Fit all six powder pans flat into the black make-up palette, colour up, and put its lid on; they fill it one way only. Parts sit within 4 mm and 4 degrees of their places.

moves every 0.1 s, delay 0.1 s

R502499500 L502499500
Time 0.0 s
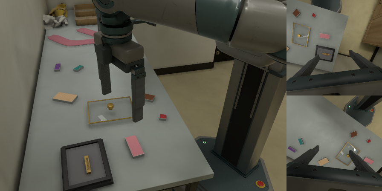C536 R463608491500600500562500421128e468576568 L483593370500600500561500421128e566537349

B504498500
B513492500
B524485500
B535478500
B542474500
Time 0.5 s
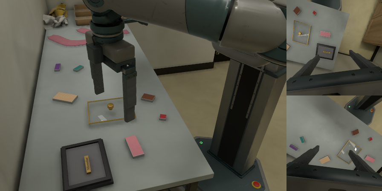C536 R453607490500600500562500421128e457576566 L473593368500600500561500421128e554537348

B546472500
B545473500
B540476500
B531481500
B520487500
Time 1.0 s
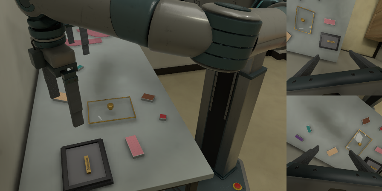C536 R426608487501600500562500421128e431576564 L446594365501600500561500421128e529537344

B509494500
hold
R503497500
hold
hold
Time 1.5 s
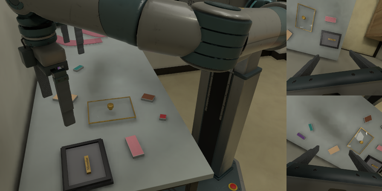C536 R425607487500600500562500421128e428576563 L445593365500600500561500421128e527537344

hold
hold
hold
hold
R500500502 L504499500500499500500
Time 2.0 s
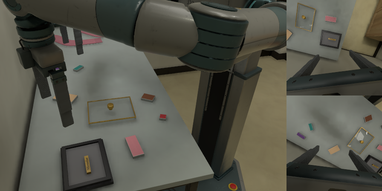C536 R424608487500600500562500421128e428576563 L444593365500600500561500421128e526537344

R497502505500501500500e503495507 L507499501500498500500
R494504509500503500500e505489514 L513501503500495500500
R492506513500504500495e508484519 L520501504500493500500
R488508518500505500500e511482524 L527503506500490500500
R485509523500506500495 L532502507500488500500
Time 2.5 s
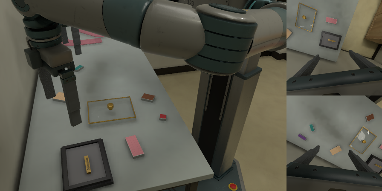C536 R420610491501600500559500419123e431571570 L450594366500600500567500426128e531537341

R482511527500507500500 L536503508500486500500
R481513529500508501497 L537503508501485500500
R480514529500508501500 L537502507501485500500
R480514529500508501497 L536503507501485500500
R480513528500508501500 L536502508500485499500
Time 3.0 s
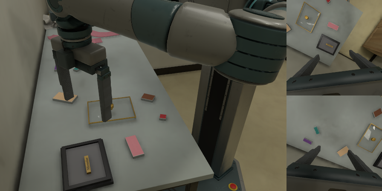C536 R412616503501600500549500413114e438567581 L465595370499600500582500443128e542537333

R479511527500508501497 L536503509500485499500
R480510528500508500500 L537503509501485499500
R481511528500508500497 L537503509501486500500
R481512528500508501500 L537503509501486500500
R481513528500507501497 L536503509500485500500
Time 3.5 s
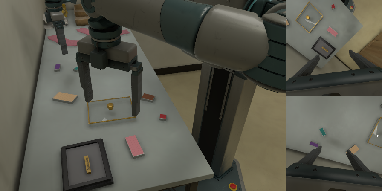C536 R402622515501600500538499407108e444564589 L480597374499600500593501462128e551537327

R481513527500507501500 L536502509500485499500e520496492
R481512527500507501497 L535501509500485499500
R482513526501507501500 L535501508501485499500
R483514525501507501500 L535502508501485500500
R484518522501506500500 L536504507501486500500
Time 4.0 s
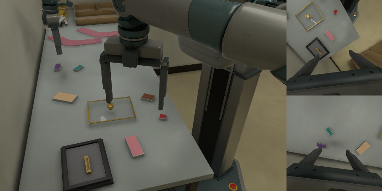C536 R394628527501600500528500404102e447562592 L495598378499600500599500485128e561535324

R484520522500505500496 L537504506500486499500
R485522520500505501500 L536504507500485499500
R486523520500505501500 L534504508500485499500e519496495
R487525519500504501500 L535503509501485500500
R488527519500503501496 L536502508501486500500
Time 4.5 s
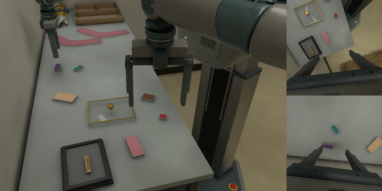C536 R387639536501600500521500402098e448563593 L510600381500600500600500507128e570534321

R489528517500503501500 L536502508500486500500
R490527515 L534502507500486499500
R491524512501503500500 L530502506500487499500
R492520511 L526502505501490499500
R494513508 L519501503501493500500
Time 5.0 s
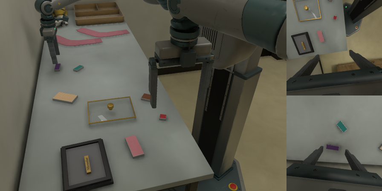C536 R382650542501600500517500401094e448566592 L523601384500600500596500527128e578533320

R497508506500501501503 L513500501500495500500
hold
R501500501500500501497 L504500500
R501499500
R501499500500500500500
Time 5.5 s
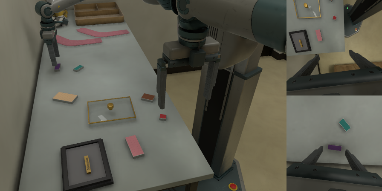C536 R381653544500600500516500401093e448566592 L526602385500600500595500531128e580533319

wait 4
L502499500
R502497499
L503499500
R502497500
L502499500
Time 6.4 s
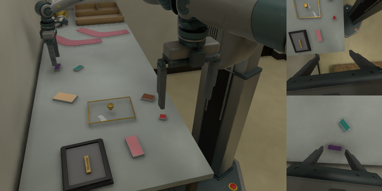C536 R381652543501600500516500401093e448566592 L526601385500600500595500531128e580533319

hold
hold
R502500499500500500503
R502503499500500500495
R502507499500500500495
R502512499500500500495
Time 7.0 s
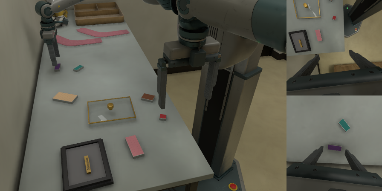C536 R381653543501600500516500401089e448566592 L526601385500600500595500531128e580533319

R502515499500500500495e496503496
R501517498
R501514498500500501495
R502512499
R502509500500500501497
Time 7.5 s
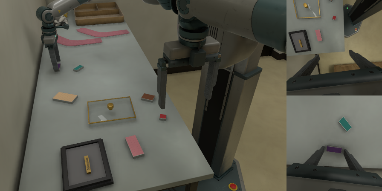C536 R381660543501600500516500401081e446568591 L526601385500600500595500531128e580533319

R502505500500500500500
hold
hold
R501499499
R501499499500500500495
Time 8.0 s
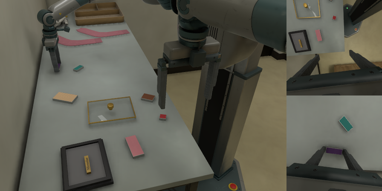C536 R381662543501600500516500401078e446568591 L526601385500600500595500531128e580533319

hold
R501498500500500500495
hold
R501498500500500501495
hold
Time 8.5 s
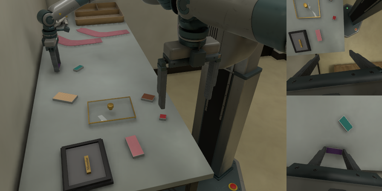C536 R381662543501600500516500401069e446568591 L526601385500600500595500531128e580533319

hold
R502499500500500500500
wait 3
R501495500
R501491499
R501484499
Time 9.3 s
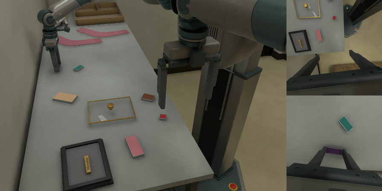C536 R381662543500600500516500401069e446568591 L526601385500600500595500531128e580533319

R502478498500501500500
R503471495500502500500
R505468490500503500500
R509471481500505500500
R513478472500507500500
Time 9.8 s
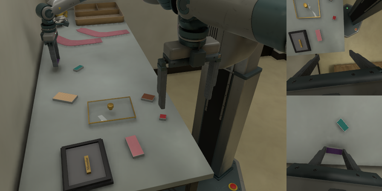C536 R382651540500600500513500401069e447565592 L526601385500600500595500531128e580533319

R517486464500510500500
R519490459500511500500
R521493457500512499500
R523494455500513499500
R524495456500513500500
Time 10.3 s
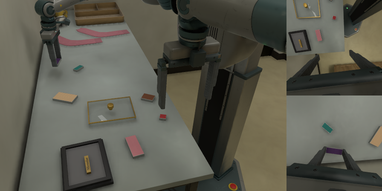C536 R389646524500600500498500400069e444569588 L526601384500600500595500531128e580533319

R524494456500513500500
R524495456499513500500
R523495456499513500500
R522495456500513500500
R521493456500512500500e482514472
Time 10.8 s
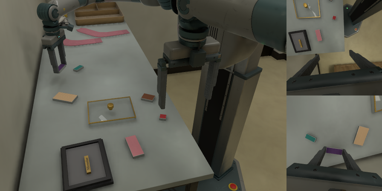C536 R399645505500600500478500402069e438575579 L526601385500600500595500531128e580533319

R521493456500512500500
R522494457500513500500
R522495456500513500500
R521496455500513500500
R522496454499512500500
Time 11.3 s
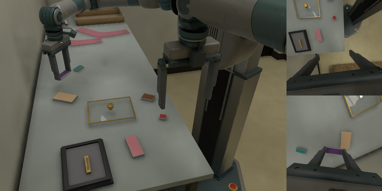C536 R408643486500600500459500409069e430581566 L526601384500600500595500531128e580533319

R524496454499513500500
R523497455499513500500
R522499455500512500500
R521501456500512500500
R522502456500512500500
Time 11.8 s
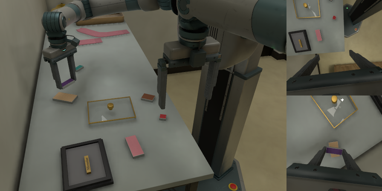C536 R417642466500600500443500418069e425588548 L526601384500600500595500531128e580533319

R522501456500512500500e492509454
R523501455499512500500e491501454
R523501454499512500500
R523501454499512500500e494502452
R522500454500512500500e495497451
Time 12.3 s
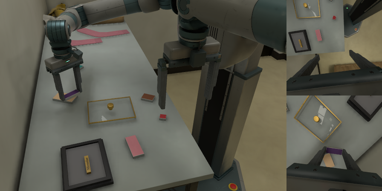C536 R427643446500600500429500430069e421590528 L527602384500600500595500531128e580533319

R521499455500512500500e496494452
R521500457499512500500
R522500458499512500500
R522499458499512500500e503501453
R521498457500512500500e502492452
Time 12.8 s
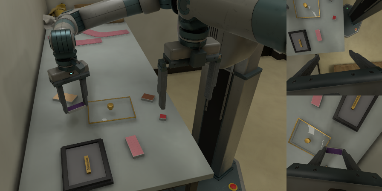C536 R436644427501600500417500444069e421590508 L527601384500600500595500531128e580533319

R521498457500512500500
R521499457500512500500
R522502457499511500500
R522504457499511501500
R519510461499509501500
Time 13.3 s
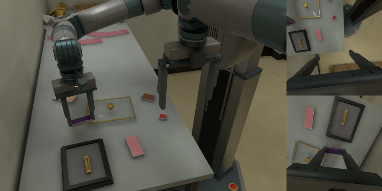C536 R445644408501600500408501460069e424589487 L527601384500600500595500531128e580533319

R516515467499507501500
R511518477499505500500
R508518484499503500500
R504515491
R503511495
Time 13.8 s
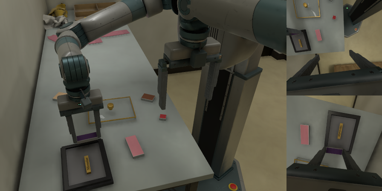C536 R450651395500600500405500469069e429593477 L527601384500600500595500531128e580533319

hold
hold
hold
hold
R500499501500501500500
hold
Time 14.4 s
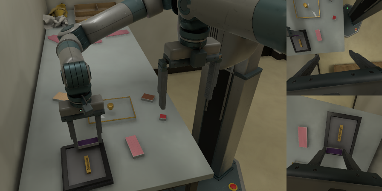C536 R451653394500600500405500469069e430593477 L527601384500600500595500531128e580533319

R500500501
R500501501
R499503500
R499503500
R499504501
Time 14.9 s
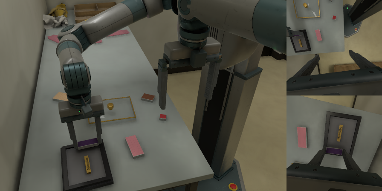C536 R450654394500600500405500469069e430594477 L527601384500600500595500531128e580533319

R500505502
R500506502
R501506502
hold
hold
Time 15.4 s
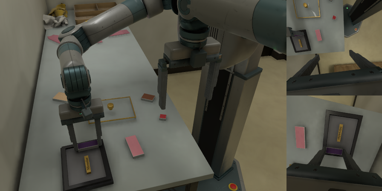C536 R450657394500600500405500469069e430595477 L527601384500600500595500531128e580533319

R500500501
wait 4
R500499502
hold
hold
R500499502
hold
hold
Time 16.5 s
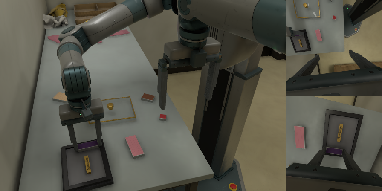C536 R450657395500600500405500469069e430595478 L527601384500600500595500531128e580533319

hold
R501500501
R501501502
hold
R501501501
R501501501
hold
R500499501
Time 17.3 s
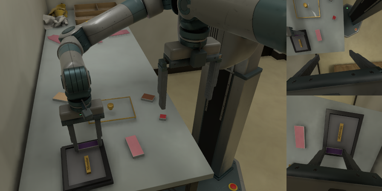C536 R450658395500600500405500469069e430596478 L527601384500600500595500531128e580533319

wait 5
R501499502
R502499502
hold
R502499501
hold
hold
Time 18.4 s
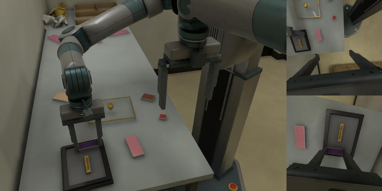C536 R451657395500600500405500469069e430596478 L527601384500600500595500531128e580533319

R501499501500500500514
R501499501500500500508
hold
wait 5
R500496501
R500493500
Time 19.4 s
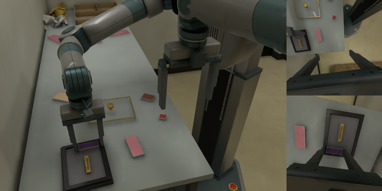C536 R451657395500600500405500469077e430596478 L527601384500600500595500531128e580533319

R500488500
R500483502
R498479508500499500500
R495477515500498500504
R493479523500496500500
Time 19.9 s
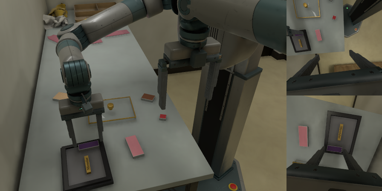C536 R450650397500600500405500469081e428592479 L527601384500600500595500531128e580533319

R492481530500495500497
R490484536500495500500
R489485539500495500500
R489487541500494499500
R488489541501494500500
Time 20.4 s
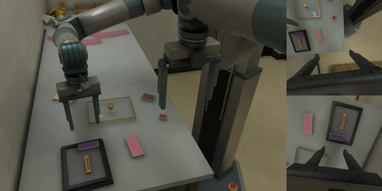C536 R446644411500600499408500461078e423588493 L527601384500600500595500531128e580533319

R489493543501494500500
R490496544501494500500
R490499545500494499500
R489500546500494499500
R488500546500494500500
